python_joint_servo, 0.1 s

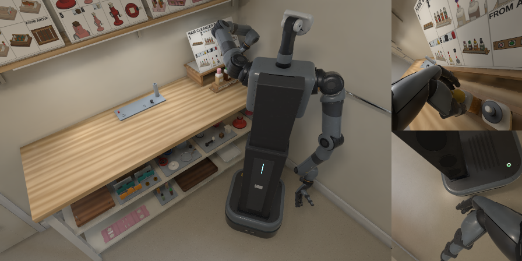R joints -22 20 -50 46 29 -41 -19, -119 -298 467, -80 -39 -46, 23 52 -82, 96, tips 17 -13 122, 29 106 123, 6 107 125, -18 107 121. L joints 101 57 -115 73 -88 92 -47, 588 316 1013, 0 -1 -100, 24 -97 1, 42, tips 17 -18 124, 26 -76 125, 6 -76 125, -13 -40 66. Torso joints 705. Base. Camera -986 27 1896, 65 28 -70, 32 -94 -8
right.servo_j([-0.391, 0.357, -0.880, 0.811, 0.501, -0.718, -0.332])
right.gripper.move(0.096)
right.move_thumb(0.017, -0.013, 0.122)
right.move_index(0.029, 0.106, 0.123)
right.move_middle(0.006, 0.107, 0.125)
right.move_ring(-0.018, 0.107, 0.121)
left.servo_j([1.763, 1.003, -2.015, 1.280, -1.537, 1.604, -0.812])
left.gripper.move(0.042)
left.move_thumb(0.017, -0.018, 0.124)
left.move_index(0.026, -0.076, 0.125)
left.move_middle(0.006, -0.076, 0.125)
left.move_ring(-0.013, -0.040, 0.066)
torso.move(0.705)
base.move(0.000, 0.000, 0.000)

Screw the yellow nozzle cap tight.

right.servo_j([-0.393, 0.358, -0.880, 0.815, 0.499, -0.719, -0.329])
left.servo_j([1.684, 0.902, -1.990, 1.020, -1.343, 1.770, -0.561])
left.move_index(0.027, -0.077, 0.125)
left.move_middle(0.006, -0.076, 0.124)
left.move_ring(-0.013, -0.040, 0.067)
